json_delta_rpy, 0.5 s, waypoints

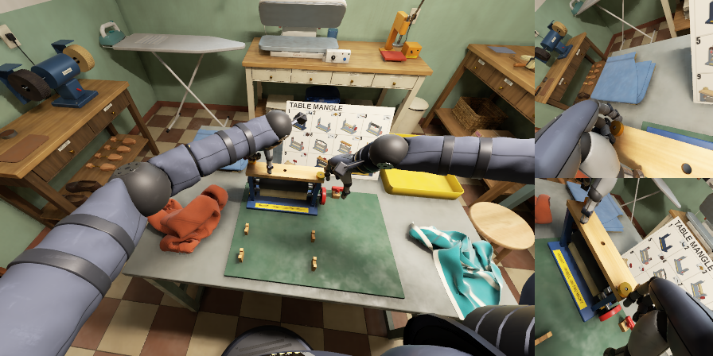R 491 -289 204, -9 -2 -100, 97 22 -9, 45, tips 15 4 124, 14 84 125, 6 44 74, -10 40 66, -21 40 59. L 622 -84 205, -8 -4 -100, -88 -46 9, 51, tips 15 -4 125, 15 -98 125, 6 -43 74, -10 -40 66, -21 -39 60. Base. Camera 127 -13 708, 64 -12 -76, -18 -98 0

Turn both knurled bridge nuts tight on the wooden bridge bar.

{"right": {"position": {"x": 7.0, "y": 31.3, "z": -0.4}, "rotation": {"roll": -0.1, "pitch": 0.2, "yaw": -0.1}, "grip": 0.51, "thumb": {"thumb_x": 0.0, "thumb_y": 0.1, "thumb_z": 0.0}, "index": {"index_x": 1.7, "index_y": 8.6, "index_z": 0.0}, "middle": {"middle_x": 0.0, "middle_y": 0.0, "middle_z": 0.1}, "ring": {"ring_x": -0.1, "ring_y": -0.1, "ring_z": 0.0}, "little": {"little_x": 0.3, "little_y": 0.1, "little_z": -0.2}}, "left": {"position": {"x": -20.6, "y": -3.1, "z": -0.7}, "rotation": {"roll": -0.1, "pitch": 0.0, "yaw": -0.2}, "grip": 0.48, "thumb": {"thumb_x": 0.0, "thumb_y": 0.6, "thumb_z": -0.1}, "index": {"index_x": 0.2, "index_y": 9.2, "index_z": 1.0}, "middle": {"middle_x": 0.0, "middle_y": 0.0, "middle_z": 0.1}, "ring": {"ring_x": 0.0, "ring_y": -0.1, "ring_z": 0.0}, "little": {"little_x": 0.6, "little_y": 0.0, "little_z": 0.1}}}
